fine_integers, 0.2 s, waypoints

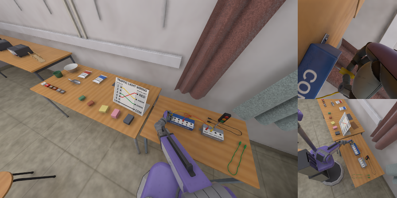R 614 193 77, 61 -76 -24, 78 63 -1, 0, tips 18 36 104, 19 58 104, 7 34 79, -8 30 71, -17 31 63. Base. Head 23 49. Camera 28 203 926, 61 26 -75, 39 -92 0
61399,19303,7717,7923,16793,-6402,0,1831,3583,10393,1879,5844,10427,679,3380,7918,-794,2969,7100,-1716,3086,6337,0,0,0,4006,8486

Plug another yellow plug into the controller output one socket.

61376,19257,7544,7919,16796,-6407,0,1806,3699,10278,1997,5510,10210,675,3389,7919,-813,2974,6988,-1646,3098,6377,-20,0,0,3991,8486
